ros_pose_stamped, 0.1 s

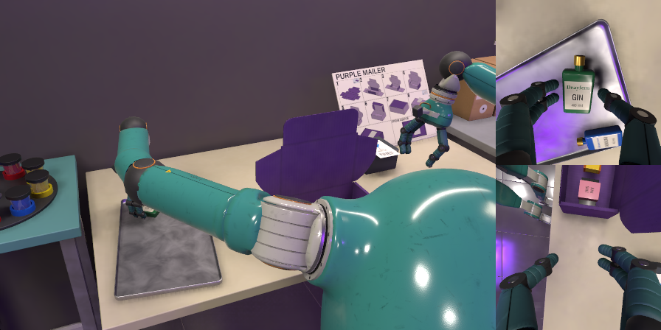R 460 -223 194, -4 25 -97, 94 34 5, 60, tips 0 -39 145, 12 37 146, -12 38 147. L 618 493 25, 0 -1 -100, 89 -46 0, 58, tips 0 38 145, 12 -37 146, -12 -37 146. Base. Camera -439 398 713, 86 -16 -48, -19 -98 -1
right_pose: {position: {x: 0.4602, y: -0.2234, z: 0.1943}, orientation: {x: -0.566, y: -0.814, z: -0.091, w: 0.089}}
right_gripper: {position: 0.0595}
right_thumb: {thumb_x: 0.0000, thumb_y: -0.0390, thumb_z: 0.1454}
right_index: {index_x: 0.0115, index_y: 0.0374, index_z: 0.1464}
right_middle: {middle_x: -0.0115, middle_y: 0.0378, middle_z: 0.1468}
left_pose: {position: {x: 0.6182, y: 0.4932, z: 0.0247}, orientation: {x: 0.854, y: 0.520, z: -0.006, w: 0.005}}
left_gripper: {position: 0.0580}
left_thumb: {thumb_x: 0.0000, thumb_y: 0.0381, thumb_z: 0.1454}
left_index: {index_x: 0.0115, index_y: -0.0367, index_z: 0.1463}
left_middle: {middle_x: -0.0115, middle_y: -0.0373, middle_z: 0.1465}
base: {forward: 0.0000, left: 0.0000, turn_left: 0.000}

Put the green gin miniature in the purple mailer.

right_pose: {position: {x: 0.4600, y: -0.2236, z: 0.1946}, orientation: {x: -0.566, y: -0.814, z: -0.091, w: 0.089}}
right_gripper: {position: 0.0601}
right_thumb: {thumb_x: 0.0000, thumb_y: -0.0395, thumb_z: 0.1454}
right_index: {index_x: 0.0115, index_y: 0.0373, index_z: 0.1465}
right_middle: {middle_x: -0.0115, middle_y: 0.0381, middle_z: 0.1468}
left_pose: {position: {x: 0.6183, y: 0.4930, z: 0.0229}, orientation: {x: 0.854, y: 0.520, z: -0.004, w: 0.005}}
left_gripper: {position: 0.0584}
left_thumb: {thumb_x: 0.0000, thumb_y: 0.0380, thumb_z: 0.1455}
base: {forward: -0.0002, left: -0.0001, turn_left: 0.000}
